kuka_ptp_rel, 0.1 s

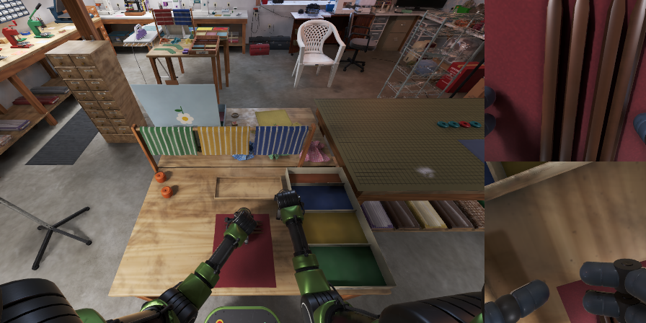R joints -7 4 91 -15 -58 -156, 556 -189 76, 0 1 -100, -97 23 0, 22, tips 0 -20 130, 12 19 131, -12 19 131. L joints -34 5 80 -26 -53 -136, 494 -9 20, 0 0 -100, 100 0 0, 109, tips 0 64 145, 12 -62 147, -12 -63 146. Torso joints 736. Base. Head 0 48. Camera 112 -1 941, 67 0 -74, 0 -100 0

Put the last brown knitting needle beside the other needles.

R: GRIP(21.8)
L: GRIP(89.0)
L: SET_thumb({thumb_x 0.0, thumb_y -4.0, thumb_z 0.0})
L: SET_index({index_x 0.0, index_y 4.0, index_z 0.0})
L: SET_middle({middle_x 0.0, middle_y 3.0, middle_z 0.0})
